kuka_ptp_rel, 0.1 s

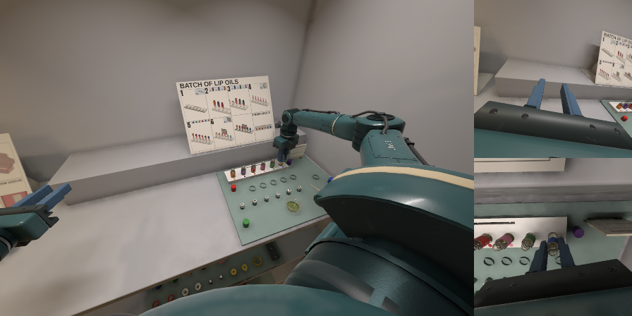R joints 79 73 -94 62 94 -76 -5, 444 -592 69, 0 0 -100, -11 -99 0, 21. L joints -61 136 33 118 -36 -43 -36, 562 141 244, 86 -50 -14, -50 -86 0, 32. Torso joints 415. Base. Head -37 38. Camera 98 -53 536, 63 -48 -61, -61 -79 0

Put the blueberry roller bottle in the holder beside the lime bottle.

R: PTP_REL {A1 -0.68, A2 -0.47, A3 -0.03, A4 -0.87, A5 0.28, A6 0.65, A7 -0.44}
R: GRIP(13.1)
